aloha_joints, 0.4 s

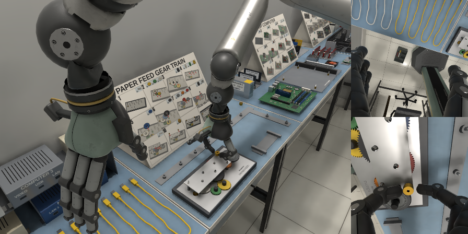R joints 110 13 -131 111 -50 7 -161, 452 -70 856, 0 0 -100, 96 -26 0, 20, tips 0 -20 128, 23 102 129, 0 18 130, -23 102 129. L joints -18 145 18 113 -56 42 -125, 474 341 1120, 0 0 -100, 0 -100 0, 126, tips 0 76 145, 23 -74 147, 0 -74 147, -23 -74 147. Torso joints 729. Base. Camera 233 533 1426, 44 -71 -55, -87 -49 -5
[-0.320, 2.529, 0.321, 1.975, -0.969, 0.726, -2.177, 1.00, 0.000, 0.076, 0.145, 0.023, -0.074, 0.147, 0.000, -0.074, 0.147, -0.023, -0.074, 0.147, 1.921, 0.220, -2.282, 1.932, -0.873, 0.115, -2.816, 0.16, 0.000, -0.020, 0.128, 0.023, 0.102, 0.129, 0.000, 0.018, 0.130, -0.023, 0.102, 0.129, 0.729, 0.000, 0.000, 0.000]

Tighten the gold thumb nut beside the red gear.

[-0.321, 2.529, 0.321, 1.974, -0.969, 0.726, -2.178, 1.00, 0.000, 0.076, 0.145, 0.023, -0.074, 0.147, 0.000, -0.074, 0.147, -0.023, -0.074, 0.147, 1.920, 0.218, -2.281, 1.929, -0.873, 0.116, -2.817, 0.08, 0.000, -0.019, 0.129, 0.023, 0.102, 0.130, 0.000, 0.010, 0.131, -0.023, 0.102, 0.129, 0.729, 0.000, 0.000, 0.000]
